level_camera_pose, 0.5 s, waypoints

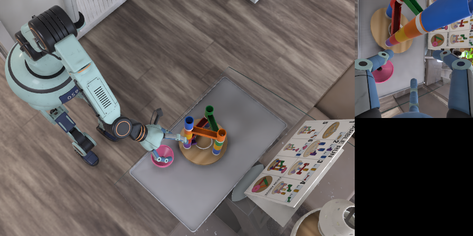R -5 1316 459, 71 70 -2, 33 -36 -87, 89, tips 0 -55 147, 45 26 147, -44 25 147. Camera 2277, 0 92 39, 100 -1 0
R499829365571570498533464413089t500500500i500500500m500500500

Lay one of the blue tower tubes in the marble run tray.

R509803374571570495529464411061t500518500i488493500m512493500
